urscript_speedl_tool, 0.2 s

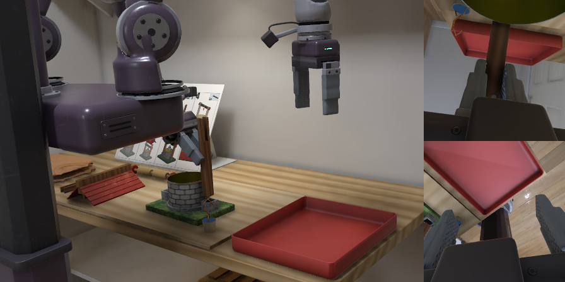R 190 166 1006, 0 100 0, 33 0 -94, 94. L -43 305 1204, 54 67 -51, 69 0 72, 21. Base. Camera 460, -1 22 98, 100 7 0

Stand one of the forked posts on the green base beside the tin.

speedl(in_tool([0.000, 0.000, 0.000, 0.00, 0.00, 0.00]), a=5) # right
rq_move(0) # right
speedl(in_tool([0.011, 0.001, 0.015, 0.00, 0.00, 0.00]), a=5) # left
rq_move(255) # left
set_base([0.000, 0.000, 0.00])
